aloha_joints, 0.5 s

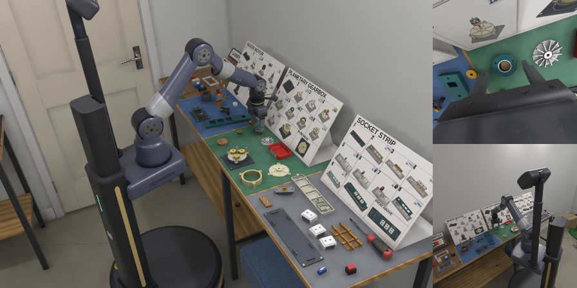R joints 14 52 73 0 55 4, 574 -128 39, 1 0 -100, -31 -95 -1, 74. Torso joints 524. Base. Camera -615 -1371 1088, 50 67 -55, 76 -64 -8
[0.248, 0.903, 1.266, 0.006, 0.968, 0.069, 0.68, 0.524, 0.000, 0.000, 0.000]

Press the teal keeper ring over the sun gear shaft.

[0.250, 0.926, 1.256, 0.012, 0.959, 0.194, 0.68, 0.524, 0.000, 0.000, 0.000]
